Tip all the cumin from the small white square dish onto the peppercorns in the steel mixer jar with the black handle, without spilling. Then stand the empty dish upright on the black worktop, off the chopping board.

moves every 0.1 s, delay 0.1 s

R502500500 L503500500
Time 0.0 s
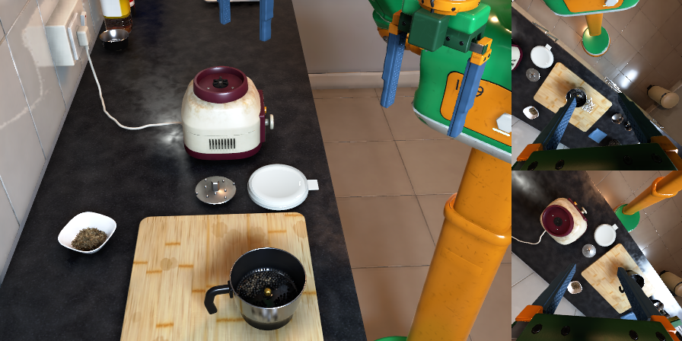C541 R499605459500600500575500434080e540563436 L554598386499600499575500434080e599564388

R502501500 L503502500
R502506500e499506500 L502507500e499507500
R502512500e499513500 L502512500e498514501
R502517500e499519500 L502518500e499520501
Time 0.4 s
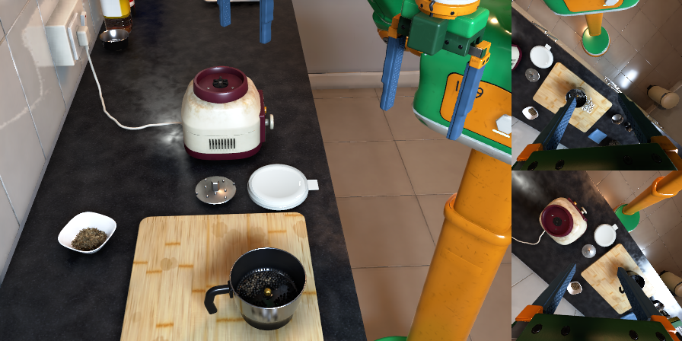C541 R499608459500600500575499434080e540565436 L554601386500600499575500434080e598566388

R502522500e499522499 L503523500e502520497
R502526500e499523498 L503527500e504520495
R502524500e499522499 L503524500e502521497
R502520500e499521500 L503521501e499522500
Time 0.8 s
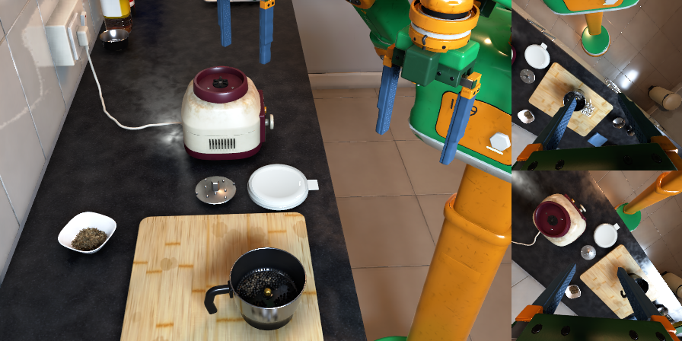C541 R499618459500600499575499434080e540574435 L554611386500600499575500434080e600574387

R502520500e499522500 L502521501e498522501
R502521501e499522500 L502522501e499522500
R502520501e499521500 L502520500e499522500
R502520500e499521500 L502521500e499521500
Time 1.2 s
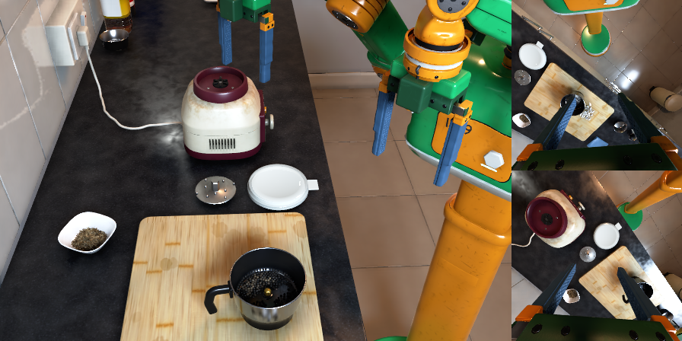C541 R499626459500600499575499434080e540583435 L554619386500600499575500434080e600583387

R502519499e499521500 L502520500e499521501
R502519500e499520501 L503519500e498521501
R502519500e499521501 L503520500e499522501
R502521500e499522500 L502522500e499522500
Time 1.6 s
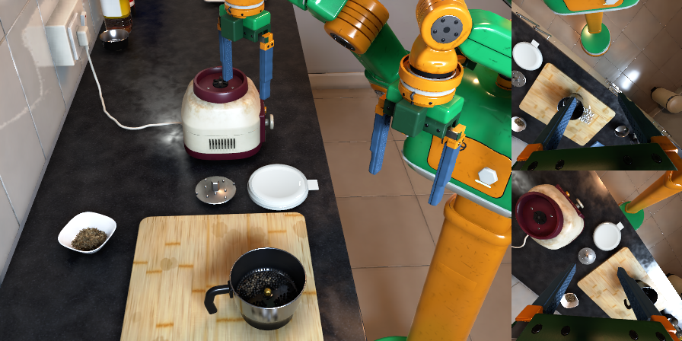C541 R499635459500600500575499434080e540592435 L554628386500600499575500434080e600591387

R501521500e499522500 L502522500e499522500
R501521500e499521501 L502521500e499522500
R502520500e499521501 L502520500e499522500
R502520501e499521500 L502520501e499522500
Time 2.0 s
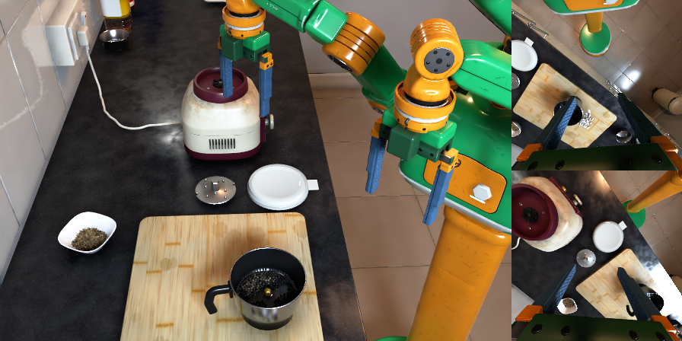C541 R499644459500600500575499434080e540600435 L554637386499600499575500434080e600600387

R502518501e499521501 L502519501e498521502
R502514500e499519503 L502515500e496522505
R502509500e500514503 L502509500e495518506
Le497510504
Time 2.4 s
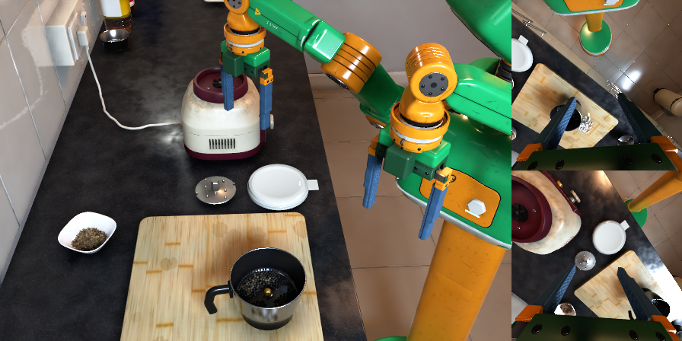C541 R499650459500600500575500434080e540608436 L554643386499600499575500434080e599608388

hold
hold
hold
R498500497500499501500
R494501495499499502500 L502501500
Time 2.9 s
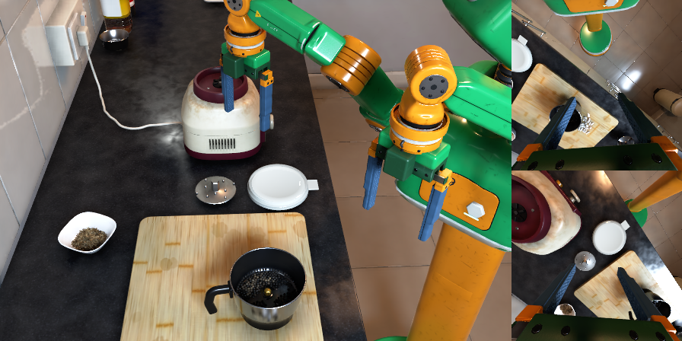C541 R499650459500600500575500434080e540608436 L554643386499600499575500434080e598609388

R489502491499498504500
R483504488499496506500
R476506482498494508500
R470508477498493510500
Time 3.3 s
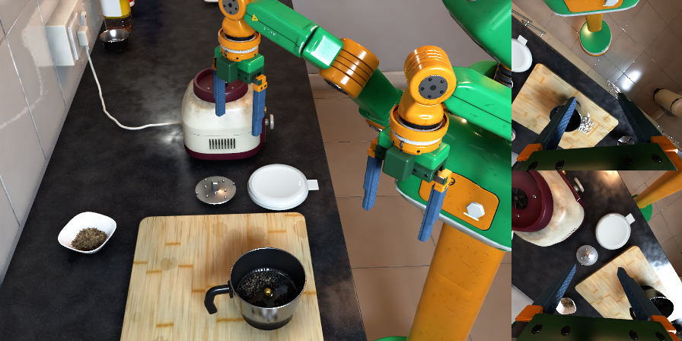C541 R493651455494600498578503437080e539610435 L554643386500600499575500434080e598609388

R464510473498493512500
R461513470498492513496
R460516470498491514500
R460518470498491515476
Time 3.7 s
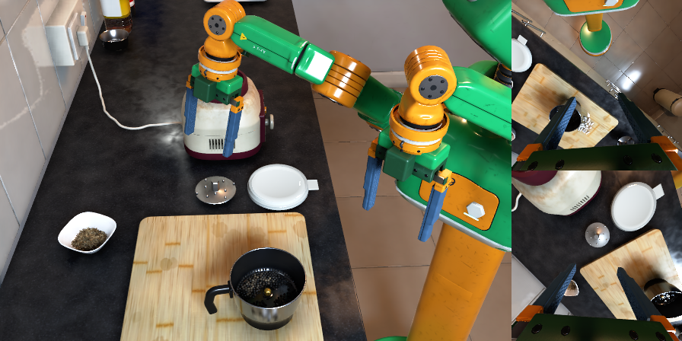C541 R477656443480598494583514446076e536614432 L554643386499600499575500434080e598609388

R461519470498491516500
R462521471499491516470
R462524473500491517500e496517490
R464526476500491517484
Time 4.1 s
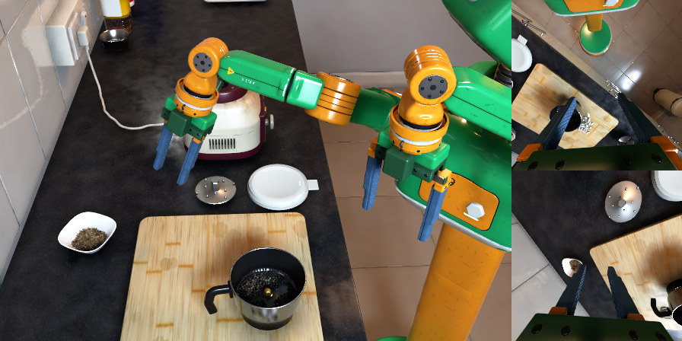C541 R461665431462592489585530457025e533621428 L554643386499600499575500434080e598609388

R467525480501492516500
R471524485501493514500
R477520490501494512500
R484516494501496510500
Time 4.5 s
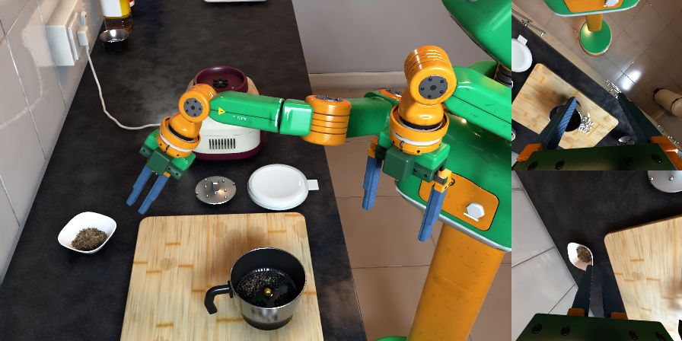C541 R447676422446583485582547466015e530629426 L554643386499600499575500434080e598609388

R490511496501497507500
R495506498500498505500
R498502500
hold
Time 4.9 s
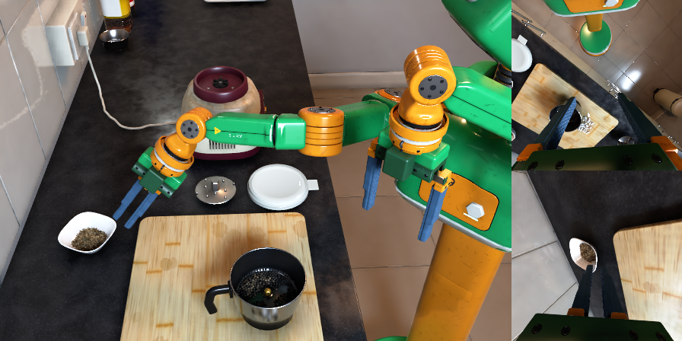C541 R443680421440578483578554470015e530631425 L554643386500600499575500434080e598609388

R501500500
hold
hold
R501501499
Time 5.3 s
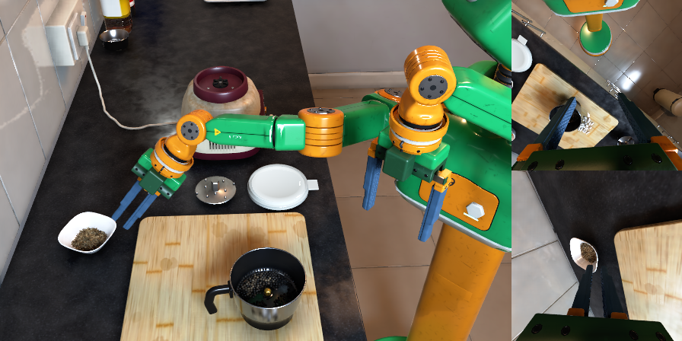C541 R442680421439578483578554470015e530631425 L554643386500600499575500434080e598609388

R500502499
R497506498
R495509498
R492512498500499500500
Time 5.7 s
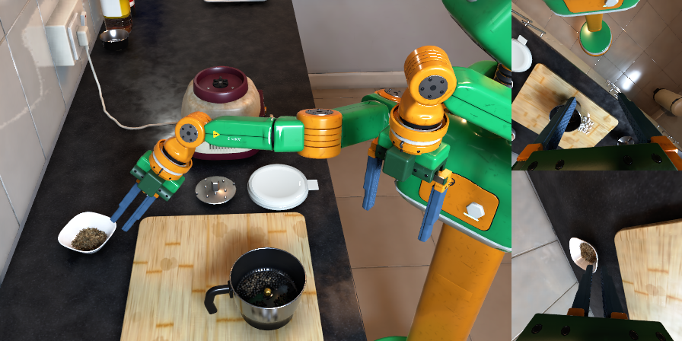C541 R441682420440578483578554470015e528634426 L554643386500600499575500434080e598609388

R490513497
R491513497
R492512498
R494510498
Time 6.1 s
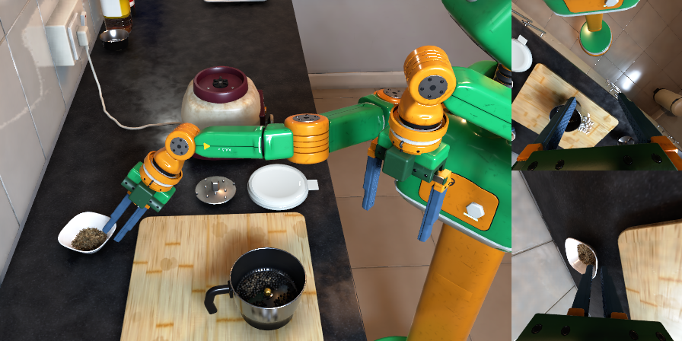C541 R437688418440578483579554470015e524639430 L553643386500600499575500434080e598609388

R495508498
R497506499
R498504500
hold
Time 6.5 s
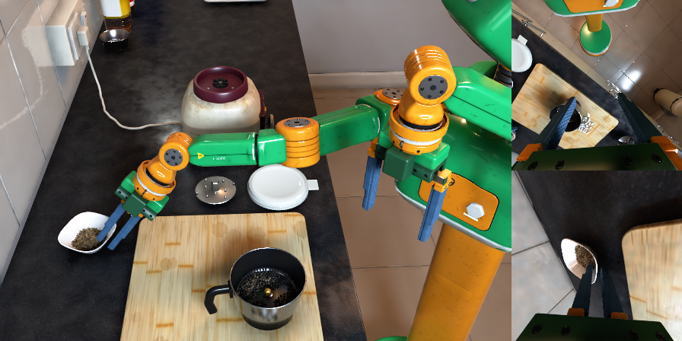C541 R434692418440578483579554470015e521642432 L554643386500600499575500434080e598609388

hold
hold
R503499500500500501485
hold
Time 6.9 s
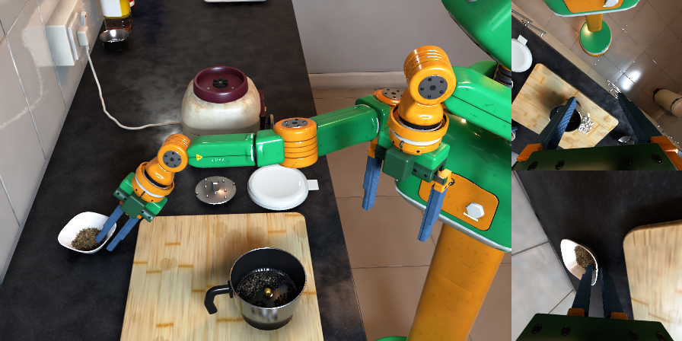C541 R433692418440578483579554470012e521642432 L554643386500600499575500434080e598609388

hold
hold
hold
hold
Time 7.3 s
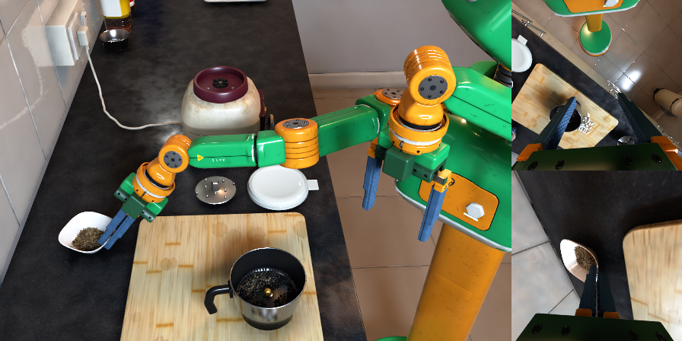C541 R434692418439577483578555470002e521642432 L554643386500600499575500434080e598609388

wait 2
R504499501
hold
R504498501
hold
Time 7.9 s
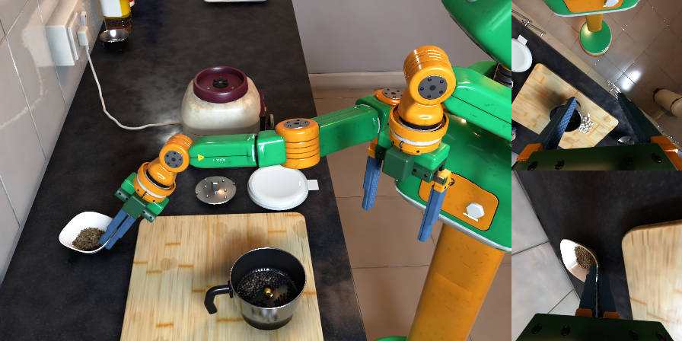C541 R434692418439577482578555470002e522642431 L554643386500600499575500434080e598609388

hold
R502495500
R503491500
R504484501
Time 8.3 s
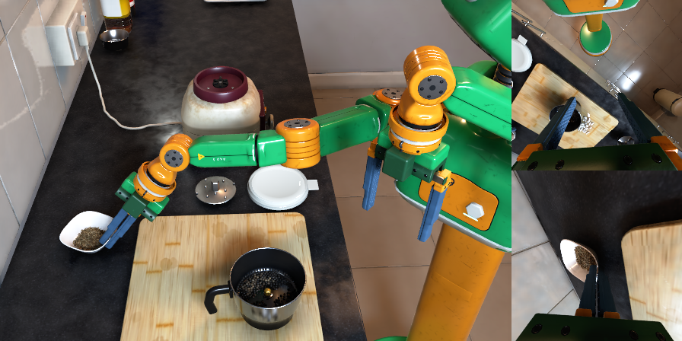C541 R434691418439578483578555470002e522641431 L553643386500600499575500434080e598609388

R505478501
R508471502
R510467503
R512468503
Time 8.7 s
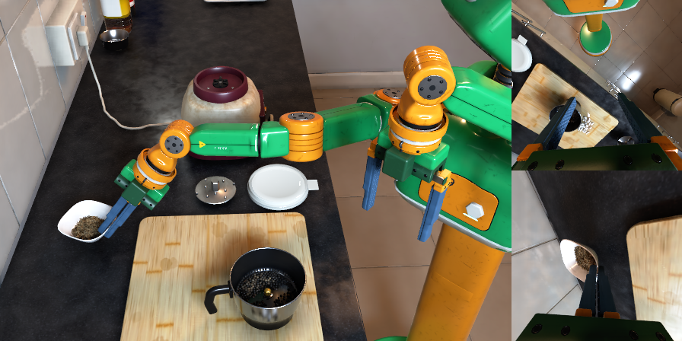C541 R436681418439577482578555470002e524634430 L553643386500600499575500434080e598609388

R513473503
R511481502
R508488501
R504494501
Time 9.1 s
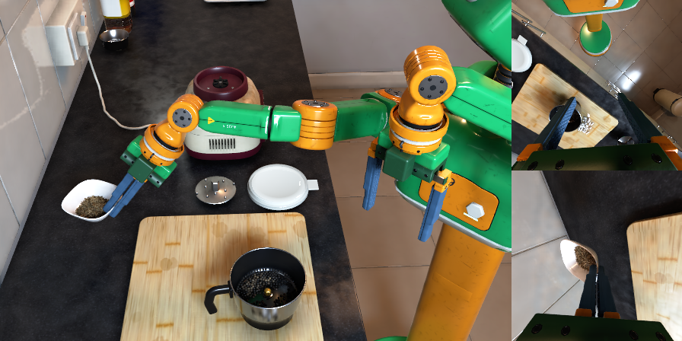C541 R440671419439577483578555470003e528629429 L554643386500600499575500434080e598609388

hold
hold
hold
hold
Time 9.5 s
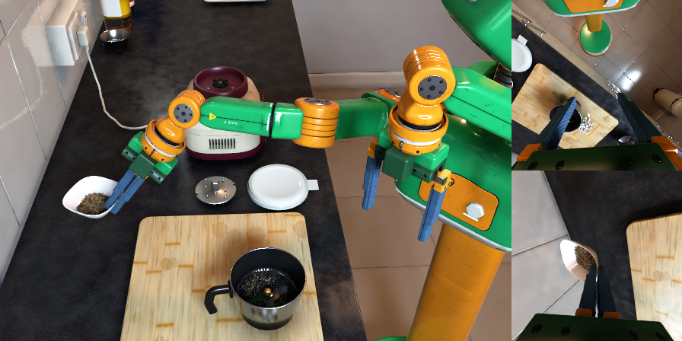C541 R440670419439578483578555470003e528629429 L553643386500600499575500434080e598609388

Re498497503
hold
R503499500e498494504
R507498499500499500500e503493501
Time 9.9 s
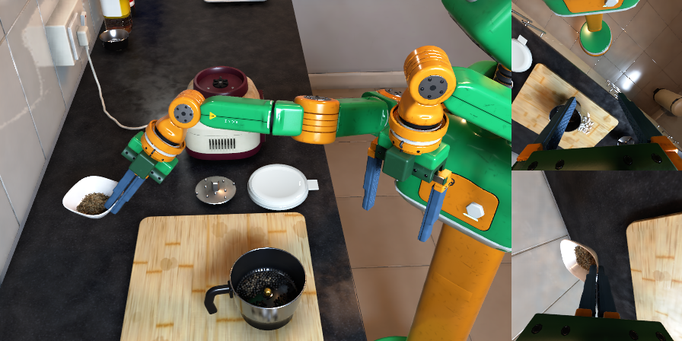C541 R440670419439578483578555470002e528627429 L554643386500600499575500434080e598609388

R513497497
R523495494500497500500
R531494492500493500500e523483490
R538494492501488499500e525478495
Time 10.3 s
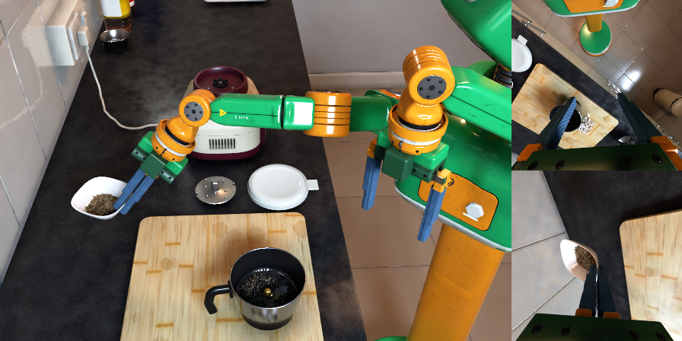C541 R448669417440577479579555474002e535622426 L554643386500600499575500434080e598609388

R540494492501484499500
R540494493500481499500
R538494494500480499500
R537494494500480499500
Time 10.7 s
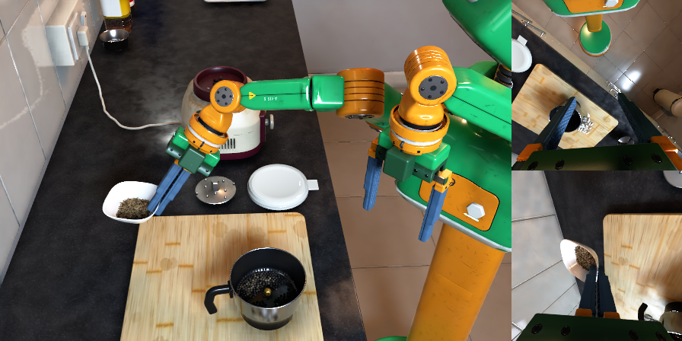C541 R464666415447577465583555495003e545612427 L554643386500600499575500434080e598609389

R537494493501480499500
R536493493501480499500
R536493493500480499500
R535494493500480499500
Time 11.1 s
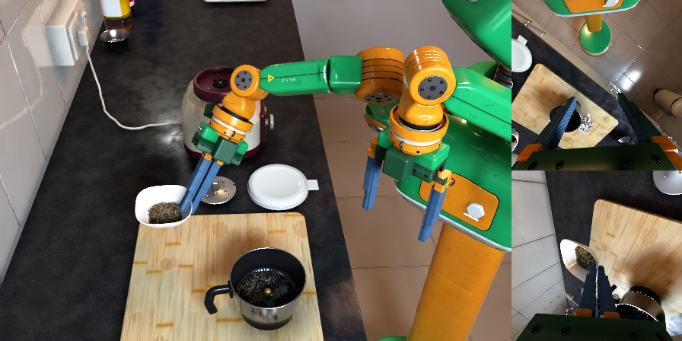C541 R478664412459577452581555519003e552607430 L554643386500600499575500434080e598609388

R535494493500480499500
R534495493499480498500
R534495493498480496500
R532495493498481493500
